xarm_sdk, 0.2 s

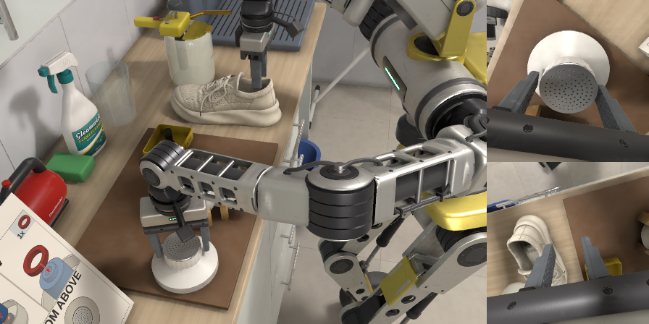R 344 -163 199, 0 0 -100, 39 92 0, 36. L 545 170 69, 0 0 -100, 100 0 0, 76. Base. Camera 473 767 808, -6 -73 -68, -99 13 -5
right.set_servo_cartesian([343.8, -163.2, 198.9, 179.8, 0.0, 156.8])
right.set_gripper_position(279)
left.set_servo_cartesian([545.2, 170.3, 68.7, -179.9, 0.1, 90.1])
left.set_gripper_position(591)
base.move(0.0, 0.0, 0.0)

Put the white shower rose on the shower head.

right.set_servo_cartesian([343.9, -163.0, 199.1, 179.8, -0.1, 156.8])
left.set_gripper_position(429)
